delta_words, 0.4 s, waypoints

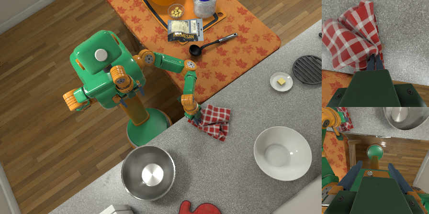R -264 1017 435, 0 100 0, -82 0 -57, 80. L 11 1310 411, 18 97 -16, -66 0 -75, 4. Camera 1334, -13 93 36, 99 14 0

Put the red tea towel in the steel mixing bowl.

R right 1 near 2 tipaway 0 L right 46 down 2 near 27 tipaway 0 open 1
